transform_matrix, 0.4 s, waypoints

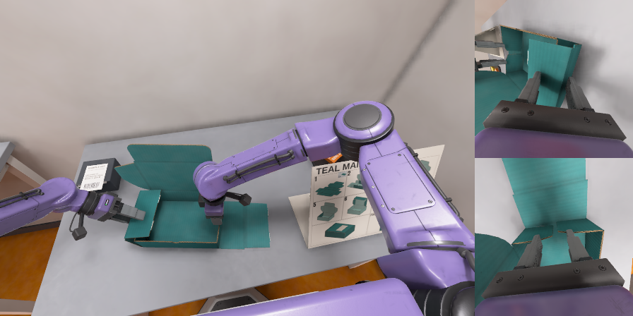R 395 10 90, 0 0 -100, -99 16 -1, 49. L 422 271 85, -12 -68 -72, 13 71 -69, 50. Base. Head -9 53. Camera 121 -11 738, 60 -9 -80, -16 -99 0
right matrix: -0.162 -0.987 0.005 0.395 -0.987 0.162 -0.002 0.010 0.001 -0.005 -1.000 0.090; gripper: 0.049
left matrix: -0.984 0.128 -0.124 0.422 0.178 0.712 -0.679 0.271 0.001 -0.690 -0.724 0.085; gripper: 0.050
base: 0.000 0.000 0.000
head: -0.157 0.924

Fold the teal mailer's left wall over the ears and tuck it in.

right matrix: -0.164 -0.986 0.003 0.396 -0.986 0.164 -0.002 0.008 0.001 -0.003 -1.000 0.083; gripper: 0.050
left matrix: -0.969 0.114 -0.219 0.406 0.186 0.922 -0.340 0.248 0.163 -0.371 -0.914 0.079
